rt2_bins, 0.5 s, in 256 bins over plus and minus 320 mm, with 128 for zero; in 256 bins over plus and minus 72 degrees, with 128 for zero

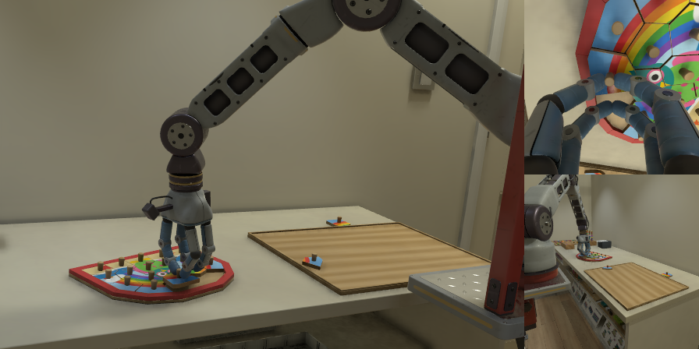R 658 485 45, 1 -10 -100, 96 29 -2, 6, tips 18 -13 146, 18 9 145, -18 6 145, -18 -5 145. Camera -450 1001 478, 84 -50 -20, -49 -87 9

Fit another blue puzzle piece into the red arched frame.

0 128 128 124 128 128 128 255 128 128 128 128 128 128 128 128 128 128 128 128
